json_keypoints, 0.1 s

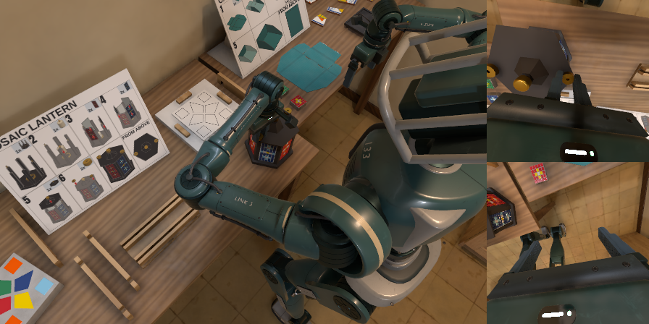R 342 -293 233, 0 0 -100, 0 -100 0, 110. L 409 51 149, 0 1 -100, 2 100 1, 21. Base. Camera 18 544 1039, 34 -38 -86, -67 -74 6
{"right": {"points": [342.5, -292.7, 353.1, 342.5, -227.6, 233.1, 342.5, -357.6, 233.1]}, "left": {"points": [409.0, 49.9, 269.3, 409.3, 71.3, 149.5, 408.7, 30.4, 149.2]}, "base": [0.0, 0.0, 0.000]}

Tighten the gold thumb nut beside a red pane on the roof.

{"left": {"points": [409.2, 49.9, 269.3, 409.6, 78.8, 149.5, 408.8, 22.9, 149.1]}, "base": [-0.1, 0.0, 0.000]}
